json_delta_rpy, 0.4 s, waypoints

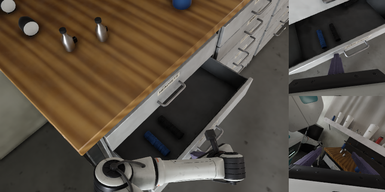R 347 -113 630, 21 98 -7, 91 -17 37, 128. L 429 208 79, 43 21 -88, 46 -89 0, 0. Camera 136 338 949, 54 4 -84, -2 -100 -6

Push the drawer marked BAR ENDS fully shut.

{"right": {"position": {"x": 0.4, "y": 0.3, "z": -0.2}}, "left": {"position": {"x": 58.1, "y": 57.4, "z": 0.2}, "rotation": {"roll": 1.4, "pitch": -2.3, "yaw": -0.1}}}
